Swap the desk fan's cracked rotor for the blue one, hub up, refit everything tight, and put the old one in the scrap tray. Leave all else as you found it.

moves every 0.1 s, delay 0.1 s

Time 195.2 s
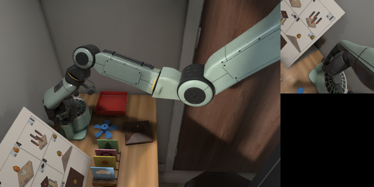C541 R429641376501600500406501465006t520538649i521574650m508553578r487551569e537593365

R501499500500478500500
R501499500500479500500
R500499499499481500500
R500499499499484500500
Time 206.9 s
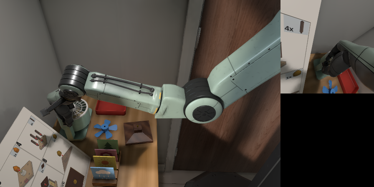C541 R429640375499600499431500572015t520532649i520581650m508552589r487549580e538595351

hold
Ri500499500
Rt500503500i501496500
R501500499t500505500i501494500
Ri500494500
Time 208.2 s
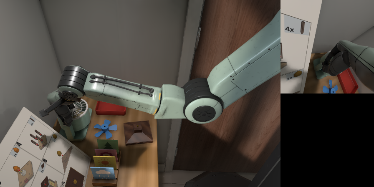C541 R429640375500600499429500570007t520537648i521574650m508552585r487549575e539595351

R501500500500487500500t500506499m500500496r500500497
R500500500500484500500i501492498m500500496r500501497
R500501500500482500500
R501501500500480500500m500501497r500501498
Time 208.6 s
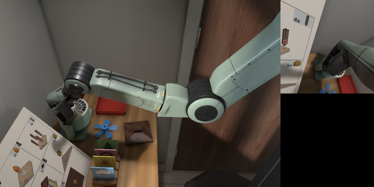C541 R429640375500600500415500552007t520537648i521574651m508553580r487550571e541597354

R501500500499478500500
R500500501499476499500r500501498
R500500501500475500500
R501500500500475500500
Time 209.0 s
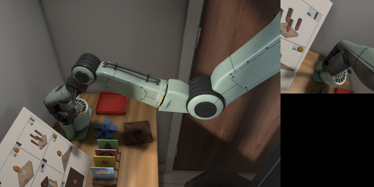C541 R429640375501600500403501523007t520537648i521574651m508554578r487550569e542597357

R501501500499475500500
R501501501499474500500
R501500501499474499500
R501500500499474499500
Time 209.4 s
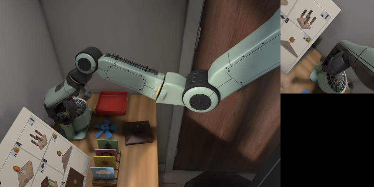C541 R430640376501600500401501484007t520538648i521574651m508554578r487551569e541596362

R501501500499475500500
R500502501499476500500
R500501501500478499500
R501501500500479499500
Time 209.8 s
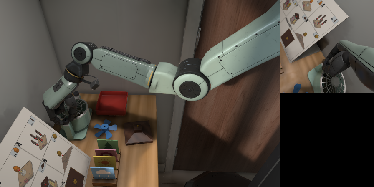C541 R429640376501600500414501449007t520538648i521574651m508554578r487551569e534590368

R501501500499481499500
R501500500499483499500
R501501500500486500500
R501501500500489500500
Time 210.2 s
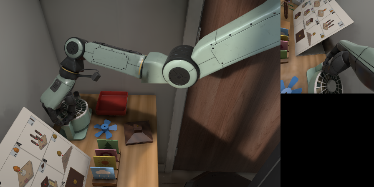C541 R429640376501600500432501427007t520538648i521574651m508554578r487551569e527582372

R501501500500494499500
R501501501500498499500
hold
hold
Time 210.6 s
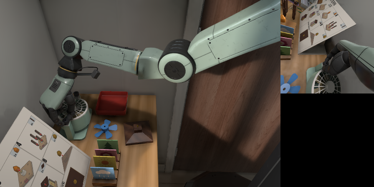C541 R429640376501600500438501421007t519538648i521574651m508554578r487551569e524578374

R501500500
hold
R501499500
hold
R501499500
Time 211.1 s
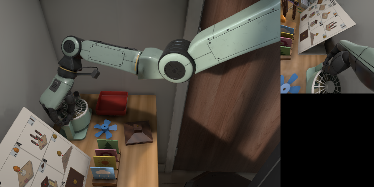C541 R429640376501600500438501421007t519538648i521574651m508554578r487551569e524578373

hold
hold
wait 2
R500499500
R499499500
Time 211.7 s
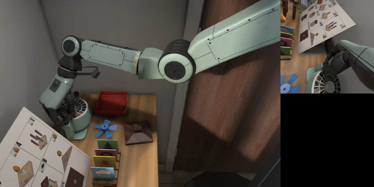C541 R430640376501600500438501421007t519538648i521574651m508554578r487551569e524578373

R499499500
hold
hold
hold
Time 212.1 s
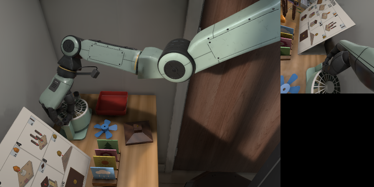C541 R429640376502600500438501422007t520537649i521574651m508554578r487551569e524577373

hold
hold
R500498500
R500497500
R501497500
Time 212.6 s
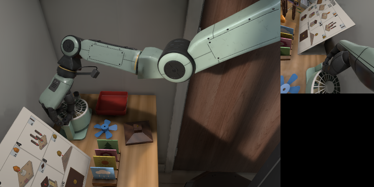C541 R429639376502600500438501422007t520537649i521574651m508554578r487551569e524577373

R501497500
R500497500
R500497500
R499496500
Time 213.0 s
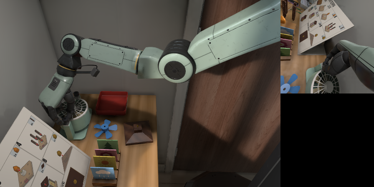C541 R429638376502600500438501422007t520537649i521574651m508554578r487551569e524578373

R499497500
R500497500
R501496500
R500496500
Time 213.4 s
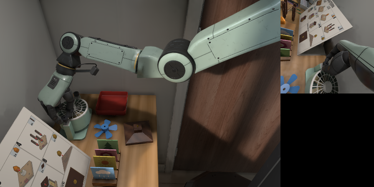C541 R429637376502600500438501422007t520537649i521574651m508554578r487551569e524578373

R500497500
hold
hold
hold
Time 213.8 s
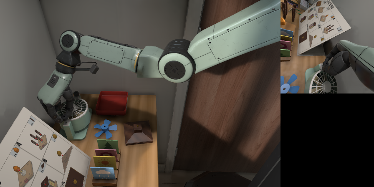C541 R429636376502600500438501422007t520537649i521574651m508554578r487551569e524578373

R502495501500502500500
R505491502500503500500
R508488503500505500500
R511488504500506500500
R516492506500507500500
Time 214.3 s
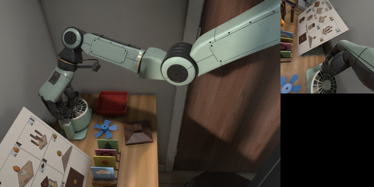C541 R431632377501600500434501425007t520537649i521574651m508554578r487551569e527581373

R520497509500507500500
R522501510500508500500
R524502511500509499500
R526503512499510499500
